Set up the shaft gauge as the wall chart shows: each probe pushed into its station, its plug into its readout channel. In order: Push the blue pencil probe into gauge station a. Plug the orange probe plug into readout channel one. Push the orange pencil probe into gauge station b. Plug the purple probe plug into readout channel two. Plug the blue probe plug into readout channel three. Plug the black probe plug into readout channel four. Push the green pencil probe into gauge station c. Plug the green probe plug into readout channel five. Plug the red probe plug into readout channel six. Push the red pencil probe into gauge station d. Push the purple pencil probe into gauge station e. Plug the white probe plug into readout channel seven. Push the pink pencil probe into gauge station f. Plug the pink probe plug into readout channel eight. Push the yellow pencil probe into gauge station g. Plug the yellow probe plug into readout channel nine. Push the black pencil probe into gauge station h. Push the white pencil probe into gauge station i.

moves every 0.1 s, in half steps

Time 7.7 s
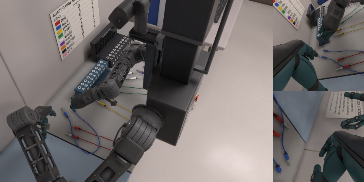C549 R430747444445561557428500431012t517528607i517566608m506543574r490540566e504730517 L412731397500600500491500400096t515512623i521394624m504394625r487393622e454724310

R418530532
R416538533e499492504
R430558530
R449578525
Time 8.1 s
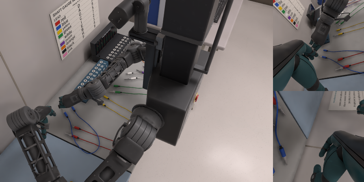C549 R414756451445561557428500431012t517528607i517566608m506543574r490540566e504729518 L412731397500600500491500400096t515512623i521394624m504394625r487393622e455724310

R472584517
R486576509500498500500
R493562506
R496544505
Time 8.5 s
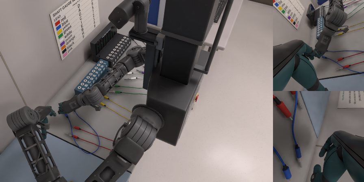C549 R410772454445561557428500430012t517528607i517566608m506543574r490540566e507735516 L412731397500600500491500400096t515512623i521394624m504394625r487393622e455724310

R497522503
hold
R500500500
hold
hold
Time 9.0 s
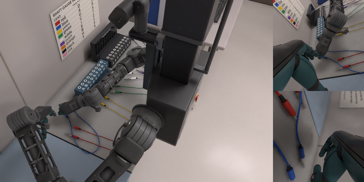C549 R410775454445561557428500430012t517528607i517566608m506543574r490540566e507736516 L412731397500600500491500400096t515512623i521394624m504394625r487393622e455724310

R501500498e506512496
Re514526491
Re519532486
hold
